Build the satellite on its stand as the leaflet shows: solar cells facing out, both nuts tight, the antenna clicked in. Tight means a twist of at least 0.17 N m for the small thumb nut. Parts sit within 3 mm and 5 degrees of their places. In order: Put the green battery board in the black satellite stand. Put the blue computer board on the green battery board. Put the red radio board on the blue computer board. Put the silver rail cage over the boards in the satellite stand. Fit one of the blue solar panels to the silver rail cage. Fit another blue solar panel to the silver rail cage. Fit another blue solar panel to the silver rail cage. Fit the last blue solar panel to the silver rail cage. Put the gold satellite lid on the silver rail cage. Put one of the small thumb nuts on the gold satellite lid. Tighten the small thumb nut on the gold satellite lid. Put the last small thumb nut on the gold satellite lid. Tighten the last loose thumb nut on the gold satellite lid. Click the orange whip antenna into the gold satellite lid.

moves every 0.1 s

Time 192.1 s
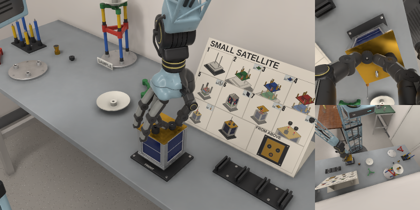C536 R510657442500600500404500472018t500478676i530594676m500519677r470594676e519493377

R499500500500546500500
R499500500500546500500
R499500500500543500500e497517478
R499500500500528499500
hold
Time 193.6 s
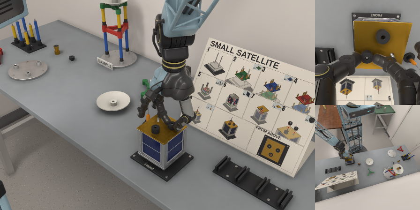C536 R510657443500600500426500567018t500478676i530594676m500519677r470594676e517504363

Rt500506498m500491497
Rt500499500m500499500
Rm500501500
Rt500499500
R499501500m500501500
Rt500498500i500502499m500503500r500502499
Rt500497499m500504499
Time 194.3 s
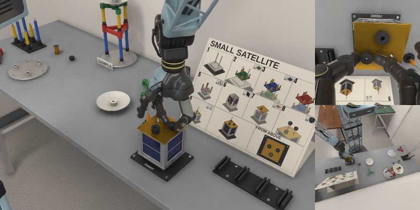C536 R510657443500600500426500567023t500475676i530594676m500521678r470595676e517504363

Rt500496499
Rm500502500
R500499500t500499500i500510495r500510495
R500496500t500501501i500519489m500501501r500515492
R500490501i500520488r500521488
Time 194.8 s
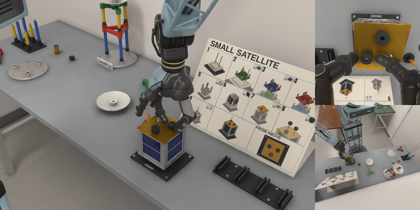C536 R510656443500600500426500567030t500471675i530604672m500525678r470603672e517504363

R498478503500499500500i500518488r500518488e497483498
R495469507500496500500t500498500i500512491m500502500r500514490e496475501
R486474521500487500500i500508494m500503500r500508493e502480518
R475486537499479501500e509492536
R470498547499474500500i500503497r500501499
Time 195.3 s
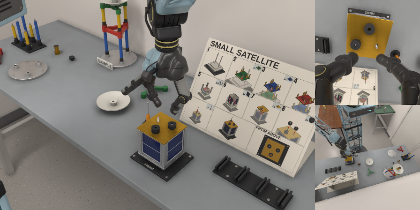C536 R504645451500600500416500554034t500470676i530623659m500527678r470622660e517495369

R468505549500473500500i500502498r500505496
R468507548500473500500r500505496
R468508547500473500500e509513555
R468509548500473500500e506515555
R467509548500473500500e503515557
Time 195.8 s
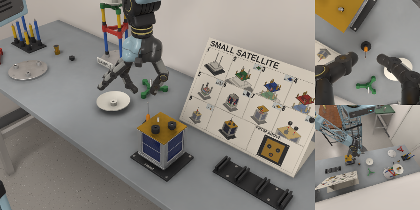C536 R488649476500600500400500507035t500470676i530625657m500528678r470624658e522501398

R467508548500473500500
R467508548500473500500
R468509547501473500500
R468509547501474501500e491514554
R469509547500474501500e488515554
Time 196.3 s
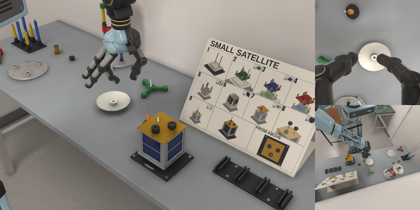C536 R470654500500600500409500459035t500470676i530625657m500528678r470623658e519507430

R469509548500473500500
R469509548501473500500
R468509548501473500500
R468509547501473500500e479514548
R468508548501473500500e477515546
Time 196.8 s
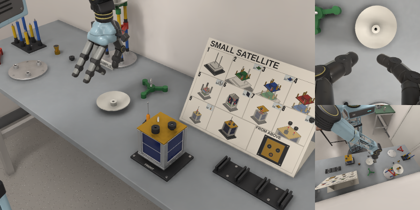C536 R454659525500600500439500421035t500470676i530625657m500528678r470623658e509514458

R467508548500473500500e474514546
R467508548500473500500e471514546
R468509548501473500500e471515542
R468509547501474500500
R468509547501474500500
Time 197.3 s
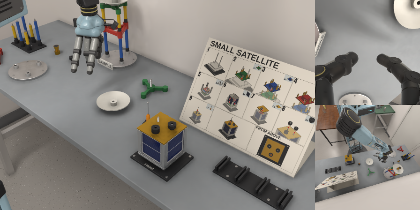C536 R437663550500600499484499401035t500470676i530625657m500528678r470623658e494522481

R468509547501473500500
R468509548501473500500e466521533
R468508547501473500500e464522532
R468508547501473500500e463521529
R468507547502473500500e461521528
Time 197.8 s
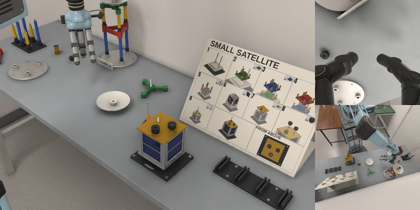C536 R419668575500600499533499406035t500470676i530625657m500528678r470623658e475532498

R468508548502473500500
R469510548501474500500
R471517544501476500500
R475524538502479499500
R485528524502486499500
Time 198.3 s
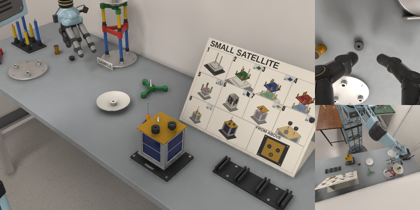C536 R403676598500600499571499430035t500470676i530625657m500528678r470623658e450547511

R494526511
R500516503502499500500
R501506500
R502500500501500500500
hold
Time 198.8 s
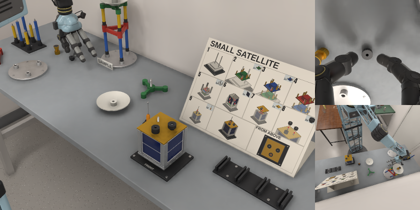C536 R402683600500600500575500434035t500470676i530625657m500528678r470623658e444553512

hold
hold
R499507499t500502499m500498499
R498514498t500505499i500496503m500493498r500499501
R498516498t500501500i500499500m500498500r500501499
R500512499t500503499i500498502m500495499r500499500
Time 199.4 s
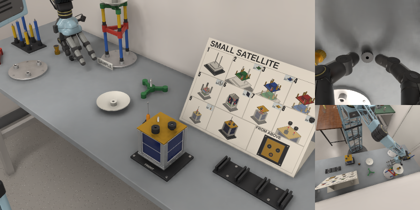C536 R401687600500600500575500434028t500473675i530622659m500524677r470623659e443556511

Rt500499500i500503498m500503501r500502498
R500502500m500502501r500503497
Rt500498501
Rt500500501m500499501r500504496
Rt500504501m500495500
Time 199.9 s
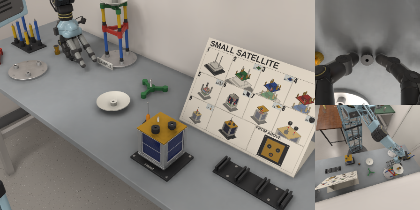C536 R401689600500600500575500434031t500472676i530625657m500526678r470621660e442557511

hold
Rt500505500m500494500
Rt500506500m500495500
Rt500503500m500499500
Rt500507498i500498501m500490496r500503497
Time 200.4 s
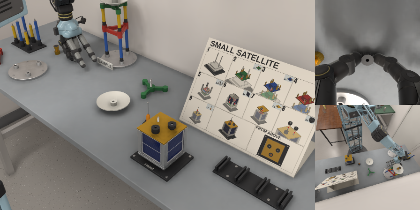C536 R401689600500600500575500434021t500477677i530625657m500521679r470620661e442557511

Rt500513495i500495505m500479491r500499500
Rt500519492i500492507m500470486r500496504
R500499500i500492506m500472487r500494505
R500497500t500519492i500492506m500471487r500494504
R500494500i500492506r500494504
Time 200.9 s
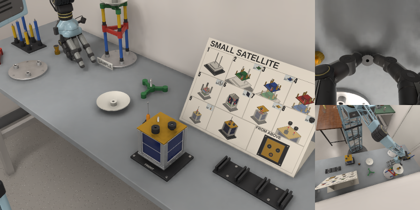C536 R401688600500600500575500434018t500478676i530614665m500519678r470612667e442557511

R500492499i500492505r500495504
R500489499i500492505r500494504
R501487499i500492505r500494504
R501491500i500492505r500497502
R501496500i500492504r500498501
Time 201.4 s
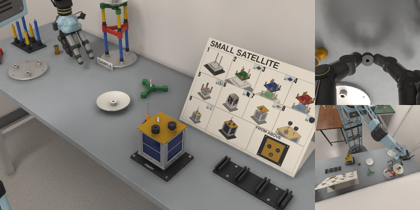C536 R402683600500600500575500434018t500478675i530603673m500519678r470605672e445553512

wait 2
Ri500496501r500498501
hold
R500498500
R501485498500498500500r500498501
R504472494500495500500
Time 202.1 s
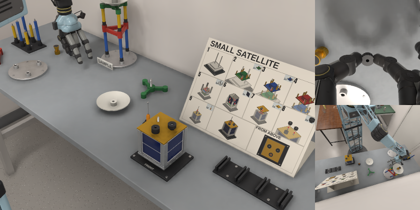C536 R402681600500600500576500435018t500478675i530594676m500519678r470602673e446551511

R513467481500483500500
R521472467500471500500r500498501
R527481458499462500500
R530487454499458500500
R531491453499457501500
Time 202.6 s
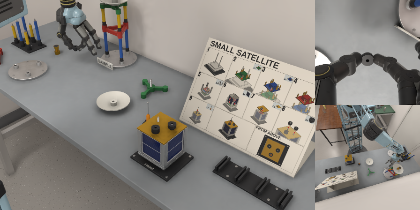C536 R412669583501600501598499481018t500479675i530594676m500519678r470600674e467536503

R531491452499457501500e544483469
R531491451498456500500e539483470
R531492451498456500500e537482468
R531491453499457500500e535479467
R532490452499458500500e533478466
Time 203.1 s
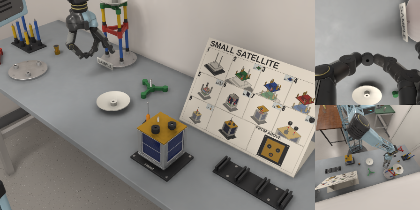C536 R429664559500600501582499557018t500479675i530594676m500519678r470600674e488526487

R532490452499458500500
R531490453499457500500
R531490453498457500500
R530490453498457500500e523475465
R530490454499458500500
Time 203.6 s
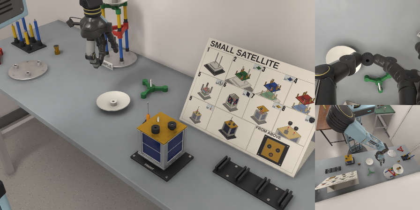C536 R445659534500600501518499598018t500479675i530594676m500519678r470600674e502512469

R530491455499459500500
R529491456499460500500e514473469
R528491456499461500500e512474469
R521493467499471500500e508480477
R512496482499484500500e504489487
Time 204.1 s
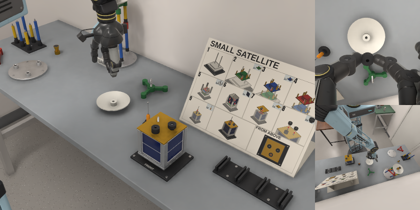C536 R460654512500600501452499588018t500479675i530594676m500519678r470600674e510499453

R505498492499492500500
R504499494499494500500
R505499493499494499500
R505498493500494499500
R504498494500493500500
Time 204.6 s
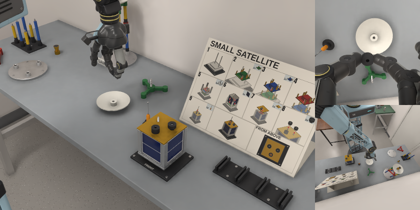C536 R462654508500600500441500580018t500479675i530594676m500519678r470600674e510496451

R504499493500493500500
R502501491499493500500e488479516
R503500491499494500500e471460537
R504498494500494500500e458451549
R504498493500494500500e454457549
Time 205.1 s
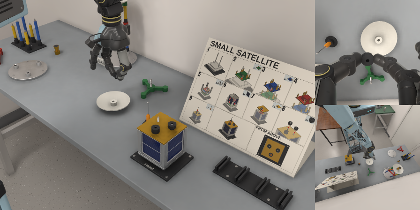C536 R464654504500600500431500573018t500479675i530594676m500519678r470600674e500483462

R506497493500494500500e451464548
R508496492500492500500e450470545
R508496491499490500500e453476538
R507496489499489500500e466485526
R508497487499489500500e480491512
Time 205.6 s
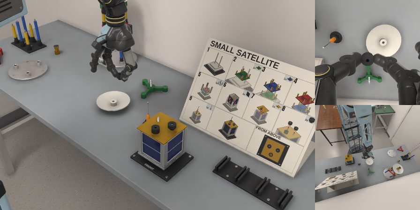C536 R468652500500600500421500561018t500479675i530594676m500519678r470600674e478469481

R509497487499489500500e490494504
R508499487499489499500e496496501
R507498488499489499500e498497499
R508498486500488500500e501497496
R513496479500482500500e506495491
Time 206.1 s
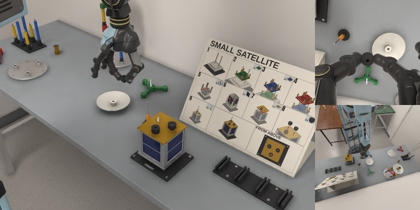C536 R472651493500600500410500543018t500479675i530594676m500519678r470600674e476466481

R518495472500476500500e510494485
R521494469500472500500e513493481
R521494467500472500500e513493481
R520494468500472500500
R520494468499471500500
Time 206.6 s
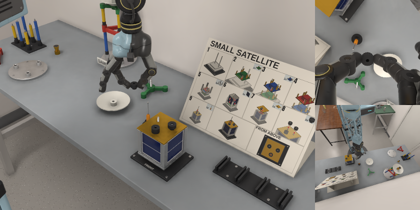C536 R482648478500600500400500497018t500479675i530594676m500519678r470600674e483463472

R521493467499471500500
R520493469500471500500
R521494468500472500500
R521495469500472500500
R521496469500472500500
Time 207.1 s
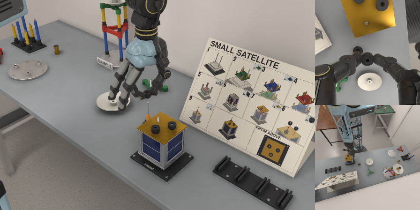C536 R494645461500600500415500447018t500479675i530594676m500519678r470600674e490460460

R520499470500473500500
R516511476500478500500
R511523484500485500500
R505522492500492499500e507522510
R502513497e500513512
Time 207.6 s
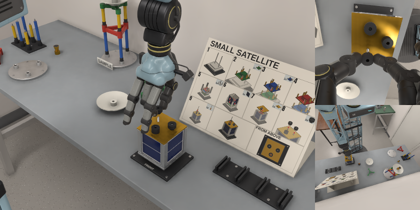C536 R501651451500600500438500421018t500479675i530594676m500519678r470600674e497466454

Re498505508
hold
hold
hold
hold
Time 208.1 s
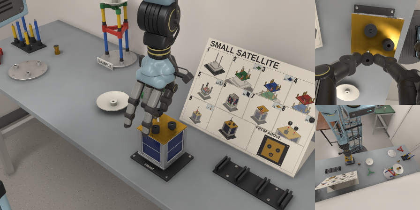C536 R501652451500600500438500421018t500479675i530594676m500519678r470600674e497467456

R499503500e499503504
R499506500499499501500e500506506
R499507501e500508507
R499506500e500507507
R499504500
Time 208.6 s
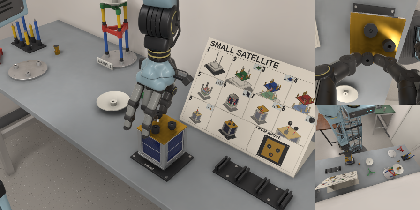C536 R501655451500600499439499421018t500479675i530594676m500520678r470600674e497470459

hold
R500500500
hold
hold
hold
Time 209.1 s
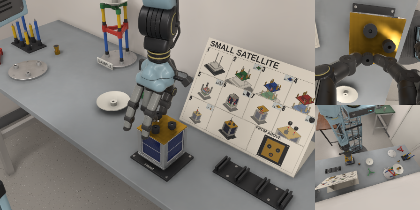C536 R501655451500600499439499421018t500479675i530594676m500520678r470600674e497470459

R500505500t500520492m500468485r500499500
R500508500501503500500m500467484
R499507500501516500500r500498500e502507502
R499502500500531500500t500521491r500497501e502502497
R499501500500540500500r500496502
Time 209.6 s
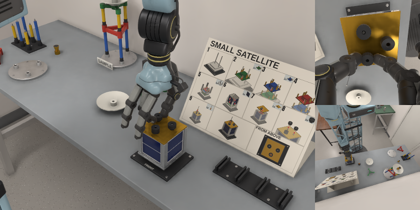C536 R501657451500600500419500442017t500478675i530594676m500519677r470597675e498472459

R499502500500548500500
R499502500500555500500
R499501501500559500500
R499501501500561500500
R499502501500561500500
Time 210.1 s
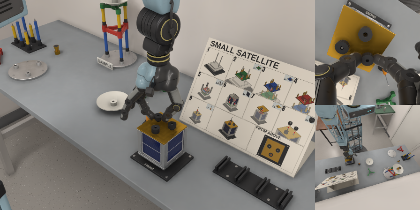C536 R500657451500600500408500538017t500478675i530594676m500519677r470595677e501472454

R499502501500560500500
R499501501500560500500e509502484
R500501501500560500500
R500502501501564500500
R500502501501563500500
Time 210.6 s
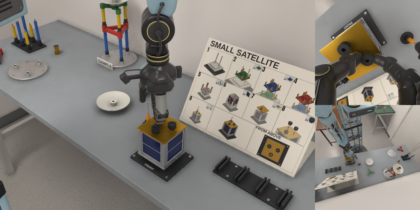C536 R500657451500600500490500600017t500478675i530594676m500519677r470595677e504472447

R500501501500560500500
R500501501500560501500
R500501501501560500500
R500501501501560500500
R501501500500560500500
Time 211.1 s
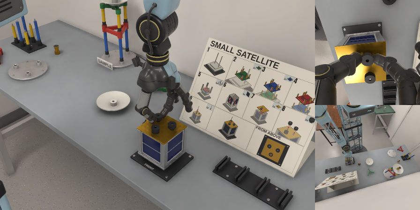C536 R501657451501600500583499555017t500478675i530594676m500519677r470595677e509473437

R501502501500560500500e514509462
R500502500500560500500
R501501500501560500500e517517444
R501502500501557500500
R500501500501554500500
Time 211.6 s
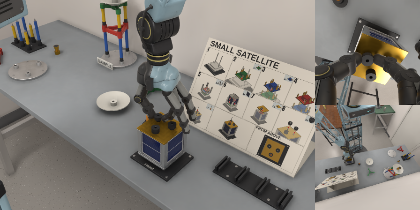C536 R501657451501600499589499455017t500478675i530594676m500519677r470595677e516479415

R500501500501552500500e510520454
R500501500501551500500
R500501500501550500500e506521461
R500501500501549500500
R500501500501549500500e503523465
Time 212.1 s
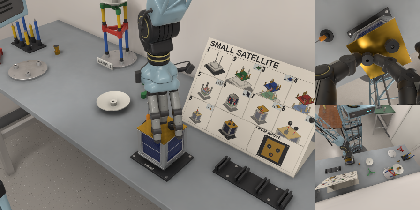C536 R501657451500600499519499402017t500478675i530594676m500519677r470595677e520489395

R500501500501548500500
R500501500500548500500e502522468
R499501500500548500500
R499501500500547500500e500522470
R499501500501546500500t500519492m500470486
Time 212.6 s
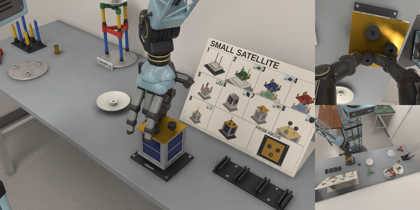C536 R501657451499600499438499421017t500478675i530594676m500519677r470595677e520499379

R499501500501546500500t500509497m500486495e497524472
R499501500500546499500t500499500m500499500
R499501500500542499500m500501500e497522478
R499501500500526500500
Rt500500499m500501500
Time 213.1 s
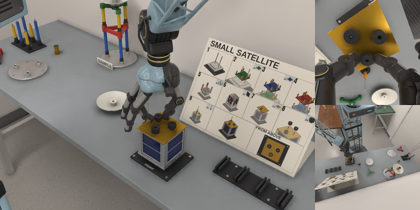C536 R500657450499600500403499475022t500476676i530594676m500521678r470595677e519509368

Rt500499500i500502499m500502500r500502499
Rt500497500m500504500
Rt500497500
R500500500500496500500t500497500m500502500
R500497501500479499500i500502499r500502499
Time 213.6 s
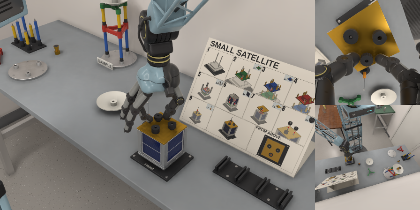C536 R500657450499600500405499470029t500473676i530596675m500525678r470596676e519509368

R499495501500462499500t500499500i500515492r500515492e502479517
R499494500500454500500i500520489m500501500r500519489e501476520
R499496499500453500500i500517490r500522486
R501496499500454500500i500515489
R501498500500454500500i500510492r500510492e500479525
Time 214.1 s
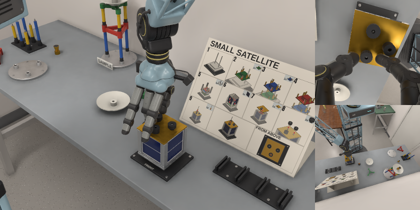C536 R500655450501600500458500409030t500472676i530618662m500525678r470620661e520497379

R501499500500455501500i500508494r500506495
R500500500500455501500
R501500501500454500500i500502499r500502498e499481528
R500500501500454500500
R500500500500454500500e497483529
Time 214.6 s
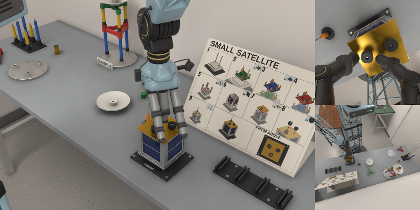C536 R501655450500600500539500408030t500472676i530623658m500525678r470623659e519487393

R500500500500454500500i500501499r500503498
R500499500500453500500i500502498e495483532
R501499501499451500500r500502498
R500500501499451500500e492483540
R500500501500449500500
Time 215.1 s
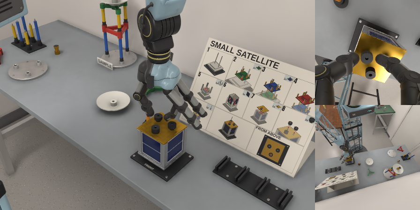C536 R501655451500600500596500471030t500472676i530623659m500525678r470625657e516478412

R500499500500447500500e488484544
R500499501500445500500i500503497
R499500502499443500500e484488549
R499500501499442500500
R500499500499441500500
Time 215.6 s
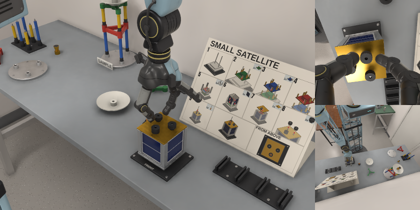C536 R501655451500600500573500568030t500472676i530622659m500525678r470625657e509472434

R499499500500441500500
R499500500500441500500
R499500499500441499500
R499500500500441499500
R499500500499442499500
